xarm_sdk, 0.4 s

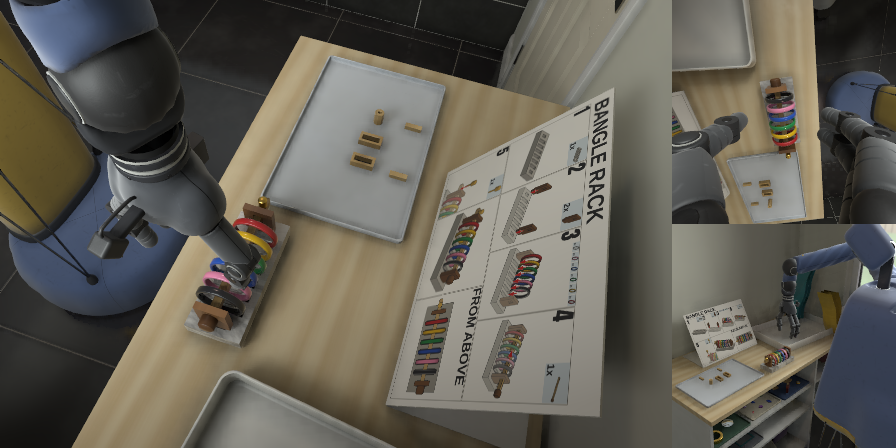R 691 -291 194, -2 1 -100, -99 16 2, 96, tips 0 -60 177, 15 58 178, -15 58 178. Base. Camera 900 -469 678, -13 48 -86, 93 36 6
arm.set_servo_cartesian([690.5, -291.4, 194.3, 178.9, 0.5, -99.5])
arm.set_gripper_position(536)
arm.move_thumb(0.0, -60.2, 177.0)
arm.move_index(15.2, 58.3, 178.4)
arm.move_middle(-15.2, 58.4, 178.1)
base.move(0.0, 0.0, 0.0)

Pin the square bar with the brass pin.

arm.set_servo_cartesian([687.5, -360.6, 199.0, 180.0, 0.0, -93.4])
arm.set_gripper_position(637)
arm.move_thumb(0.0, -71.7, 177.1)
arm.move_index(15.2, 69.8, 178.6)
arm.move_middle(-15.2, 69.6, 178.3)
